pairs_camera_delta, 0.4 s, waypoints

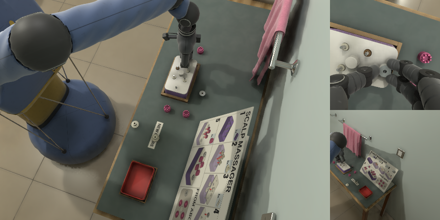R 83 -206 1188, 5 37 93, 12 -92 36, 10, tips 0 -21 176, 15 12 178, -15 12 178. Camera 1114, -5 -37 -93

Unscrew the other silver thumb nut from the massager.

position x=+0 y=+0 z=+0 rotation rx=-2.6 ry=-17.9 rz=-44.2 grip=-10 thumb thumb_x=+0 thumb_y=+10 thumb_z=-4 index index_x=+0 index_y=-8 index_z=-3 middle middle_x=+0 middle_y=-8 middle_z=-3
